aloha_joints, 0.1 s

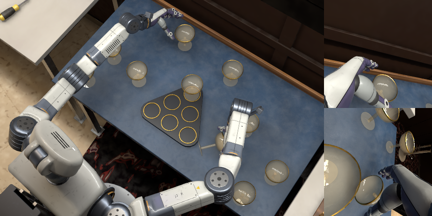R joints 90 34 -106 61 104 -104 141, 575 -281 831, -16 45 -88, -55 -78 -30, 96, tips 15 -13 123, 21 105 124, 4 106 126, -13 107 122, -27 102 104. L joints 60 18 -26 48 55 -44 40, 836 186 907, 30 -74 -60, -92 -38 0, 96, tips 15 13 123, 21 -104 125, 4 -106 125, -13 -107 122, -28 -104 102. Torso joints 617. Base. Camera 39 -521 2560, 26 28 -92, 65 -76 -5
[1.041, 0.312, -0.460, 0.830, 0.961, -0.764, 0.692, 1.00, 0.015, 0.013, 0.123, 0.021, -0.104, 0.125, 0.004, -0.106, 0.125, -0.013, -0.107, 0.122, -0.028, -0.104, 0.102, 1.574, 0.598, -1.846, 1.072, 1.811, -1.808, 2.453, 1.00, 0.015, -0.013, 0.123, 0.021, 0.105, 0.124, 0.004, 0.106, 0.126, -0.013, 0.107, 0.122, -0.027, 0.102, 0.104, 0.617, 0.000, 0.000, 0.000]

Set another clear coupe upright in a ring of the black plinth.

[1.039, 0.311, -0.460, 0.828, 0.963, -0.762, 0.688, 1.00, 0.015, 0.013, 0.123, 0.021, -0.106, 0.125, 0.004, -0.107, 0.125, -0.013, -0.107, 0.121, -0.028, -0.104, 0.102, 1.533, 0.574, -1.838, 1.042, 1.791, -1.781, 2.447, 1.00, 0.015, -0.013, 0.123, 0.021, 0.105, 0.124, 0.004, 0.106, 0.126, -0.013, 0.107, 0.122, -0.028, 0.104, 0.102, 0.619, 0.000, 0.000, 0.000]
